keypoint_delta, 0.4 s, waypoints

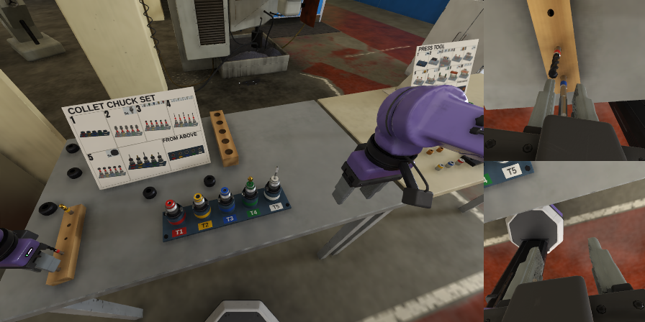R 247 369 228, 0 100 1, 98 0 19, 59. L -494 537 123, 0 100 0, 100 0 0, 25. Base. Head 0 49. Camera 1473, 0 75 66, 100 0 0

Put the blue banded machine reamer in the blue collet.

R500500500500500500500500500 L501511500500499501500499501 B500500500
